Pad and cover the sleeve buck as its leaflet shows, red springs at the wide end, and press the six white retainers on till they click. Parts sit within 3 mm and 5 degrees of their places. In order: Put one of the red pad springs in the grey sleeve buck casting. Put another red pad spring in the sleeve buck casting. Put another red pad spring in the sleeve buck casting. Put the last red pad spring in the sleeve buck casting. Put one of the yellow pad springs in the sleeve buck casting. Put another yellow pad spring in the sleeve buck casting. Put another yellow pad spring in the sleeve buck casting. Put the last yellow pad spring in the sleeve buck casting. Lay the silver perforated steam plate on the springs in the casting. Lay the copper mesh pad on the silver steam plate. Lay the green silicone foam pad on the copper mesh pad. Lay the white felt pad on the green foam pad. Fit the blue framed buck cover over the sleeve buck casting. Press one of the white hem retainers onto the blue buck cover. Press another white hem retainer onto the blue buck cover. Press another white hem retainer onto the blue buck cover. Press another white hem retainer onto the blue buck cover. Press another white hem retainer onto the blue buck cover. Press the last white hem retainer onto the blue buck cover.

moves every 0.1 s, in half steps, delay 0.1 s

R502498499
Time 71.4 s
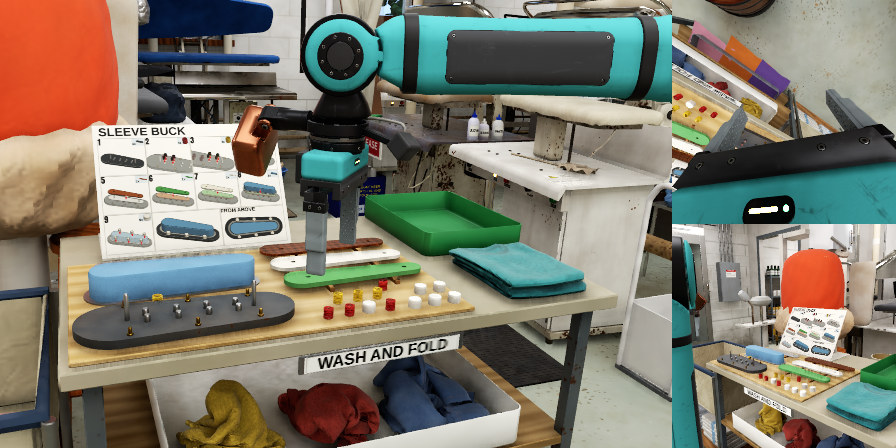C516 R501566431500600500469500405110

B502501495
B508504482
B517507465
B524510450
B529512439
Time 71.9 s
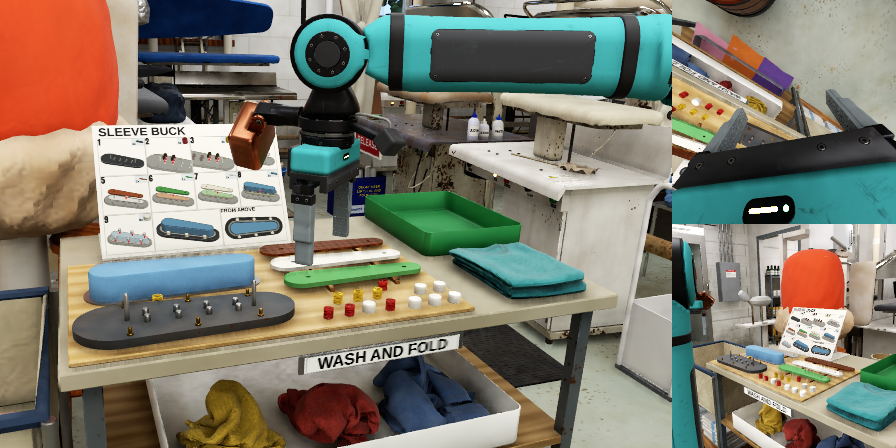C516 R497566441500600500462500407110

B531513434
R504496500 B531512434
B529511440
B524509450
B516507465
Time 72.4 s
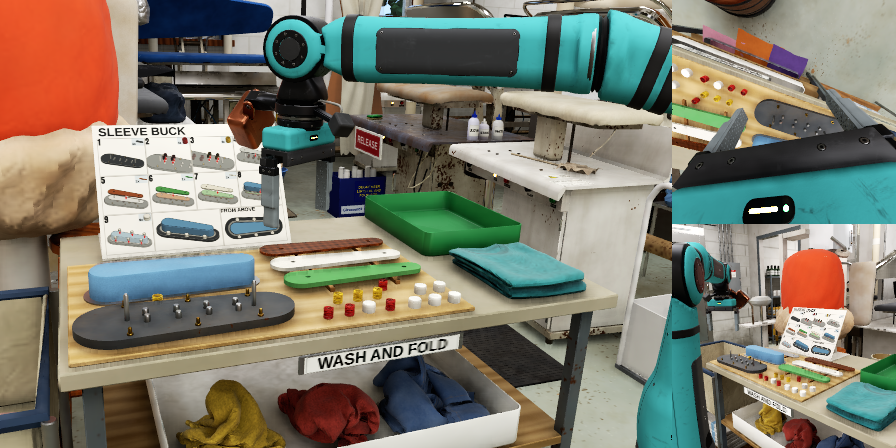C516 R488566475500600500442500419110

B507504483
hold
hold
hold
hold
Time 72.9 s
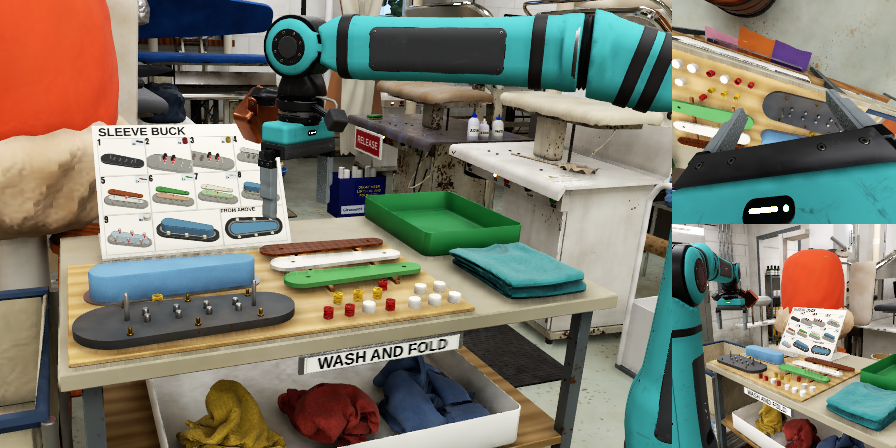C516 R488566482500600500438500421110

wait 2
R503496500
R505498504
R509500511
R513508520500498500500
R520530532500496500500
R527558545500496500460
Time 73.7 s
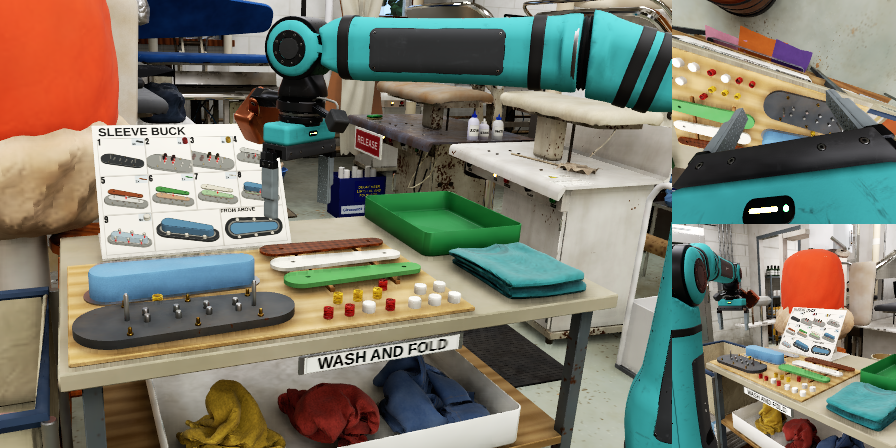C516 R489566483500600500439500421110

R535586559500496500460
R538604567501494502460
R540614570501494502460
R539616568501494502467
R536618560500494500500
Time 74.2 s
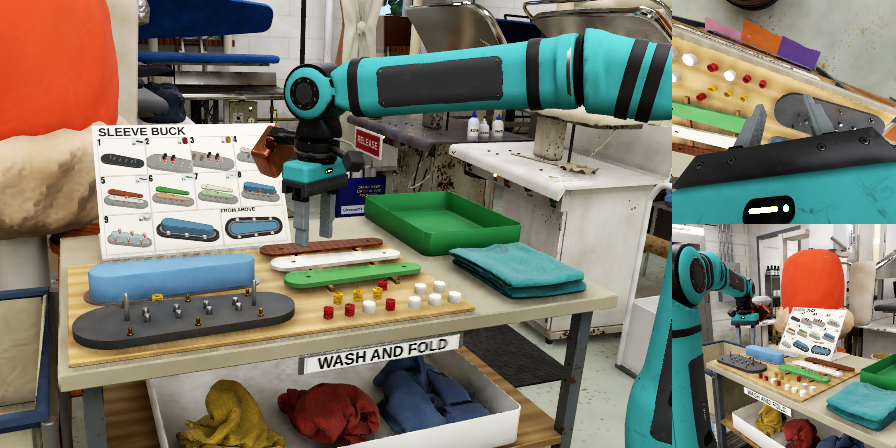C516 R495584496500600500442500419042

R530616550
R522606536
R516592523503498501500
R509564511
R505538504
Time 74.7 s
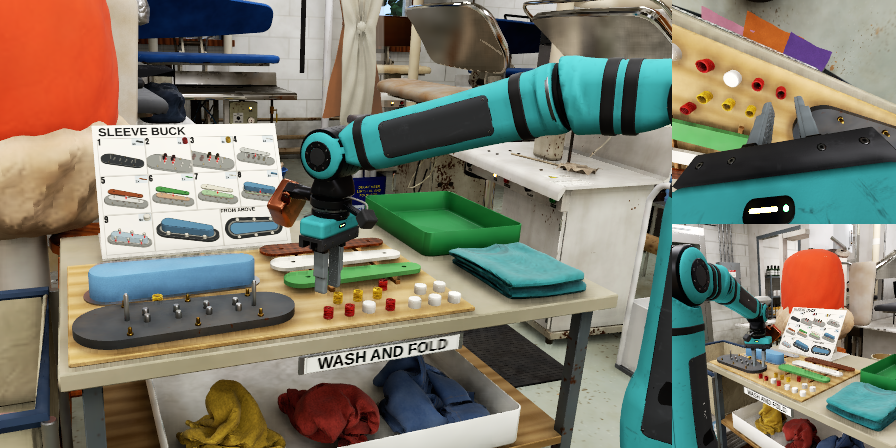C516 R501609506500600499444499417029

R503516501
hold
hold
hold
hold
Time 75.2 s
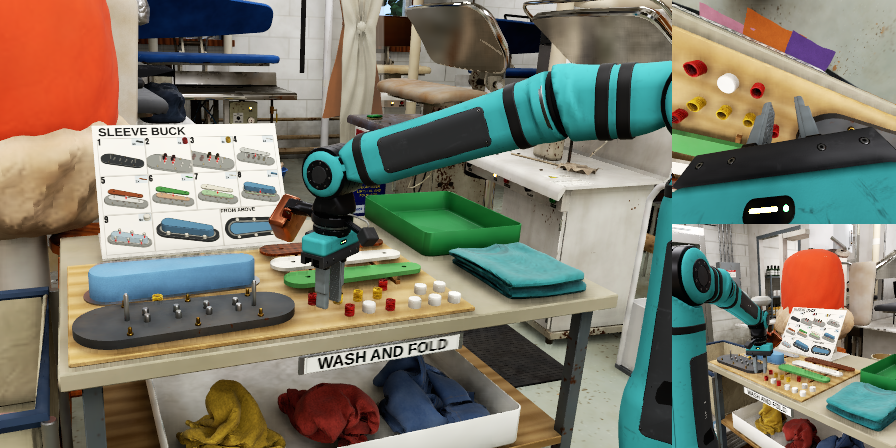C516 R501614507500600500444500417029

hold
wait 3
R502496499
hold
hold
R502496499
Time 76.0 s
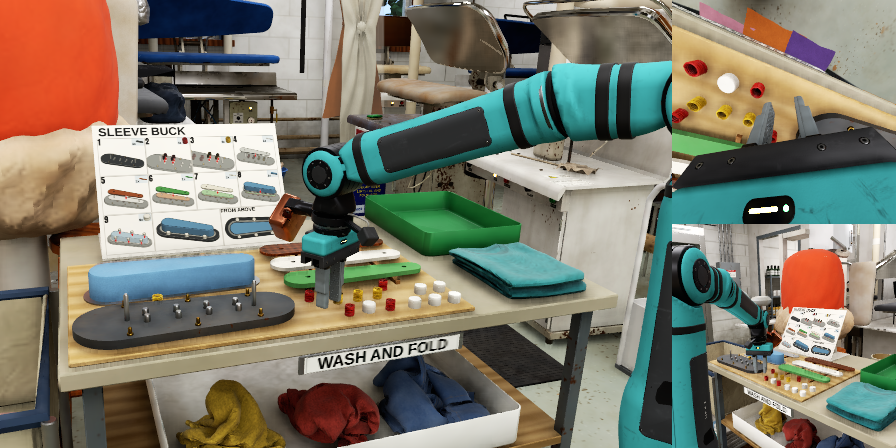C516 R501614506500600500444500417029

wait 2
R511496502500492500500
R522496507500484500500
R542496513500470500500
R554496519500460500500
R548498517500464500500
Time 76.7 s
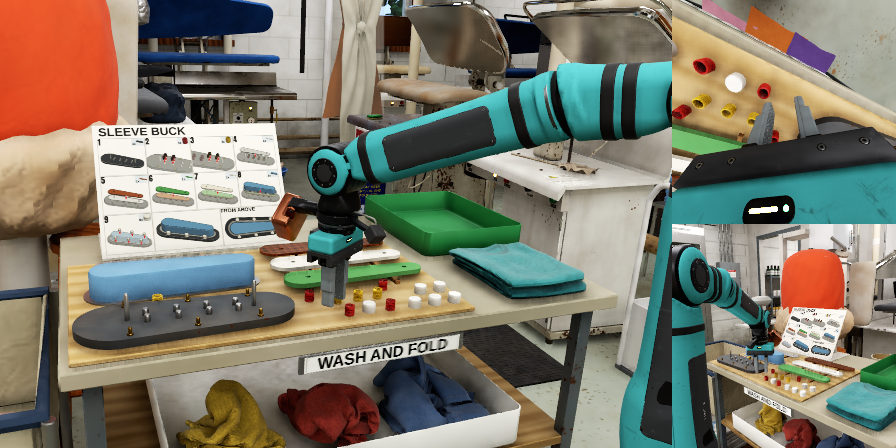C516 R504614508500600500452500412029

R532498512500476500500
R515500505
hold
hold
hold
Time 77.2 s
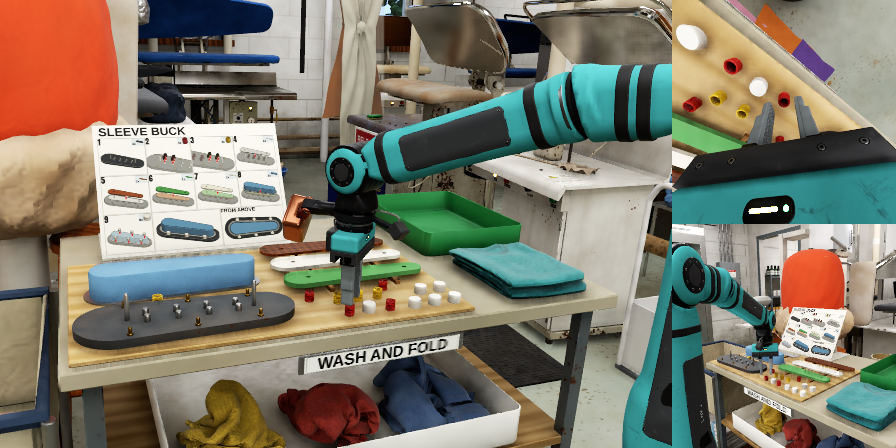C516 R511614510500600500467500405029

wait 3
R502508499
R501518497
R501526497
R499526498
R500518500
R502510499500500500482
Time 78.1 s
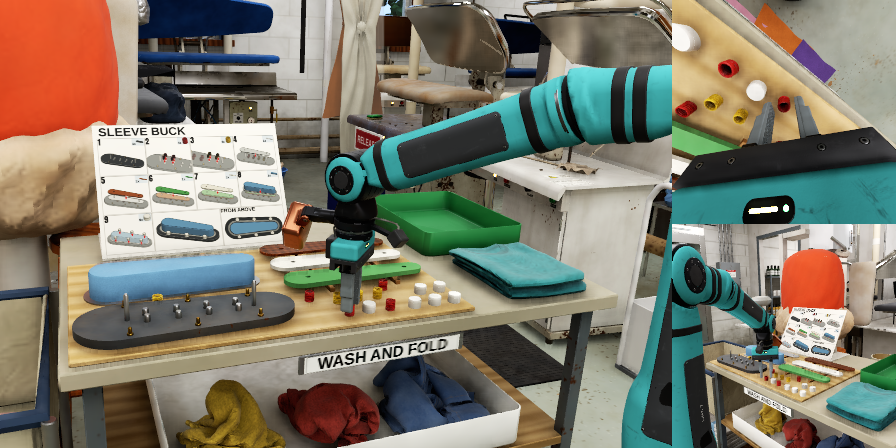C516 R511618510500600500467500406029

hold
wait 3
R502498499500500500492
R502496499
R500488500
R497476499
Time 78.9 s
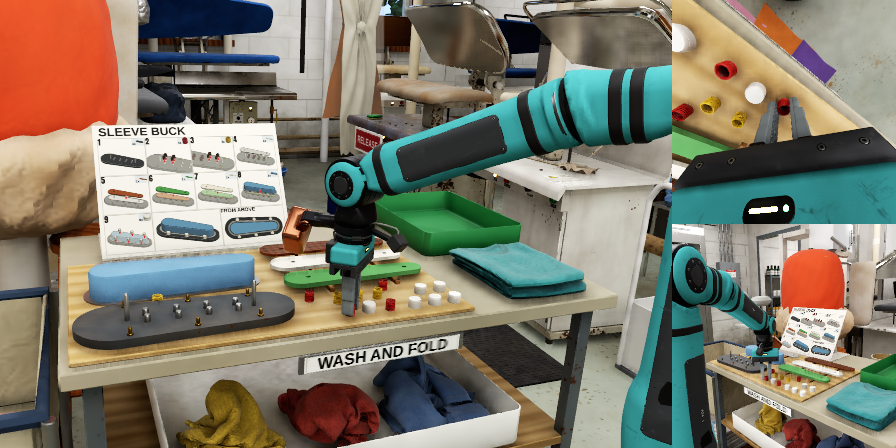C516 R511619510500600500467500406017

R485450494
R469426490500504500500
R437412482500508500500
R406416474500512500500
R379440468500514500500
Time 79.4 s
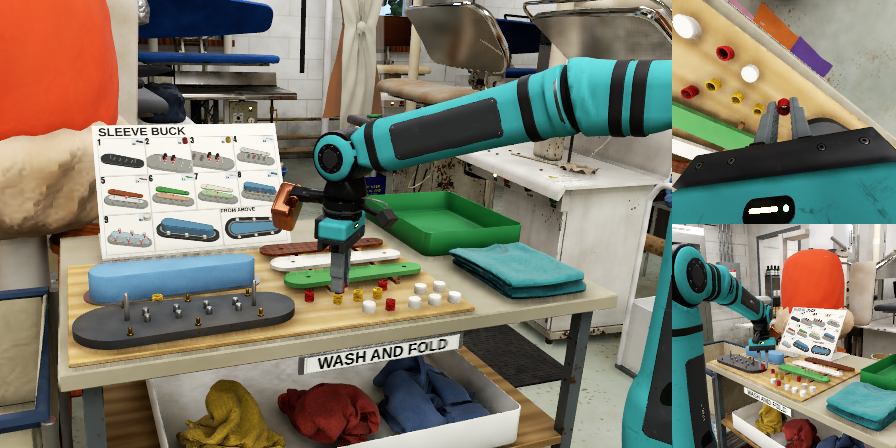C516 R504606508500600500465500407017

R365464462500516500500
R356486460500516500500
R355494459498518501500
R353500459498518501500
R354502459499518503500
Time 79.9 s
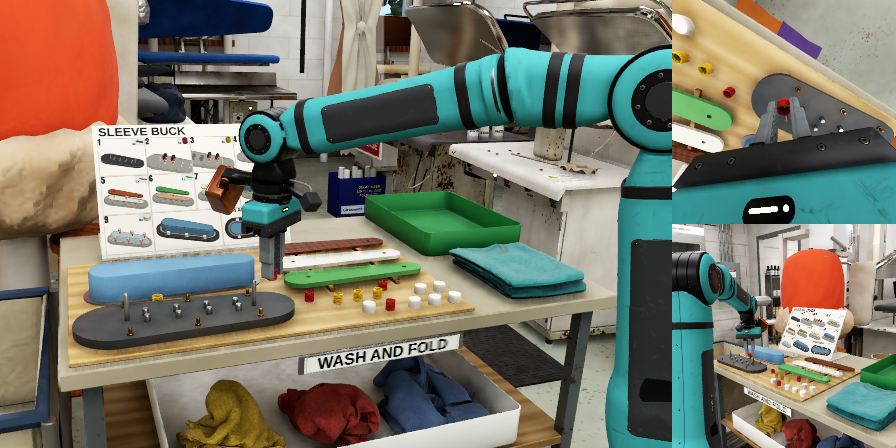C516 R474600500501600500453501412017

R353510459501518502500
R355516460501518502500
R359528462498516501500
R367536465498516501500
R392538470498514501500
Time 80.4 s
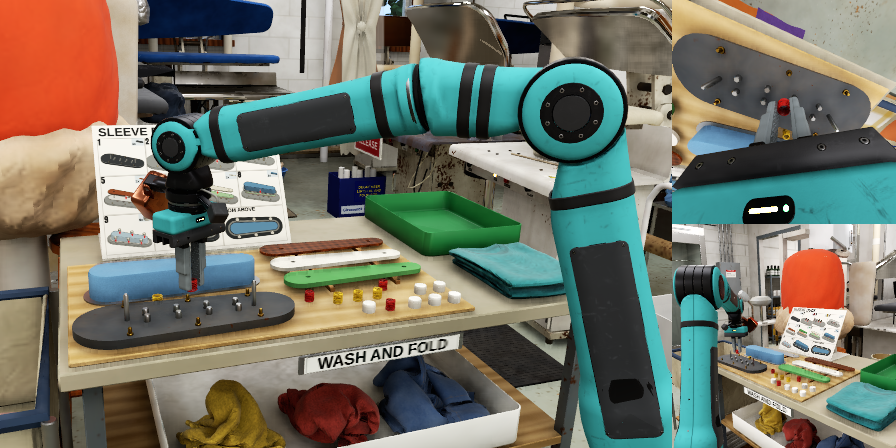C516 R442604492501600500442501418017

R418534478500510503500
R453524487500506503500
R478512494
R493504498
hold
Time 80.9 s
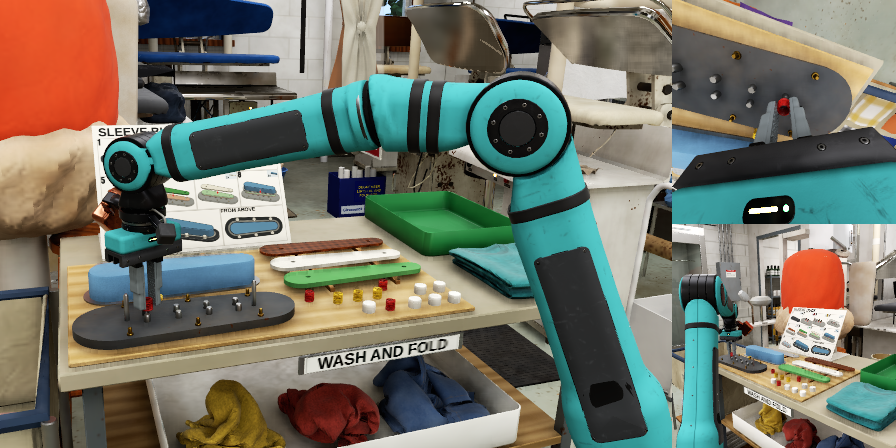C516 R428610488500600500437500422017

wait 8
R504496502
hold
hold
hold
R503498498
R505500496
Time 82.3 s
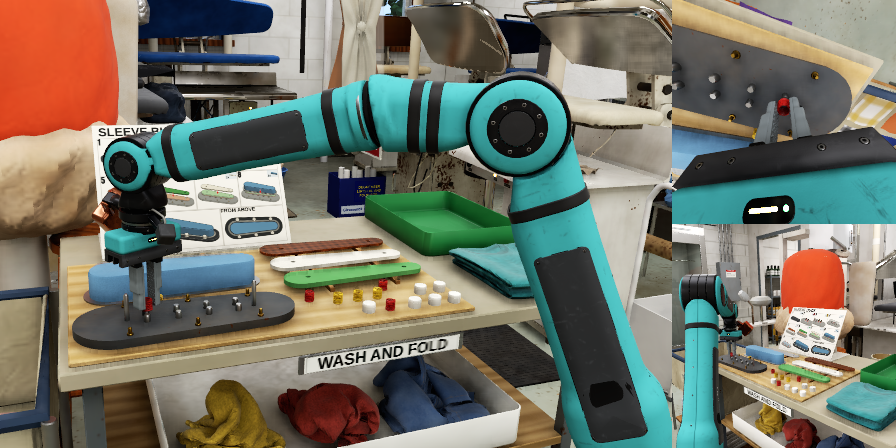C516 R428610488500600500437500422017

R505502496
R503506498
R502510499
R503514500
R503516500
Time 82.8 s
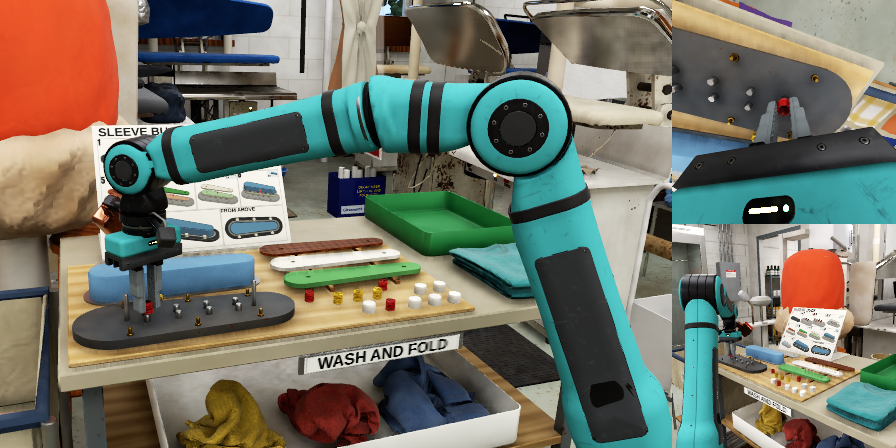C516 R428612488500600500437500422017

R503516500
R503510500
hold
R503498500
hold
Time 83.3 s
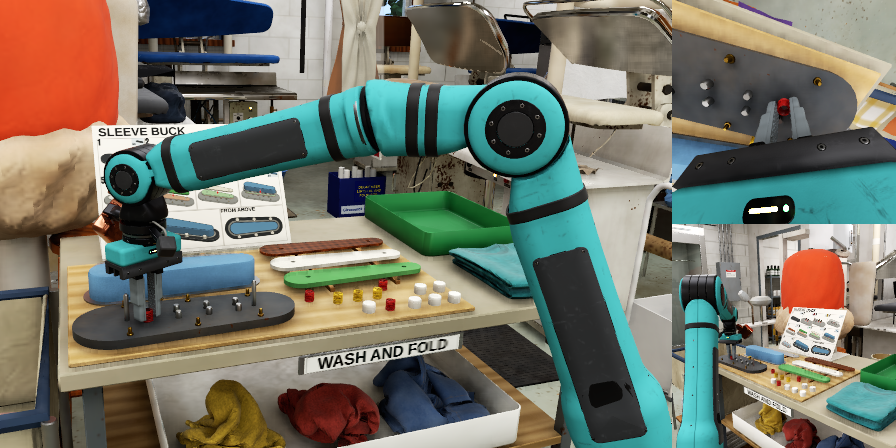C516 R428614488500600500437500422017

hold
R503498500500500500514
R503498500500500500509
hold
hold
hold
